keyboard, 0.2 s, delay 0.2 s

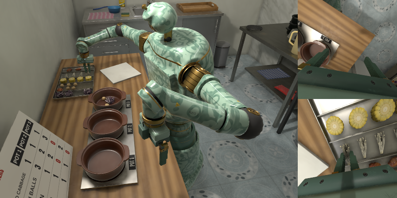R -466 758 1378, 0 100 0, -99 0 -12, 15. L 11 541 455, 0 100 0, 45 0 -89, 110. Base. Camera 794, -1 60 80, 100 1 0

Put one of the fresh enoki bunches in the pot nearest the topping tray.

R> d10 r34 s17 e1 x2
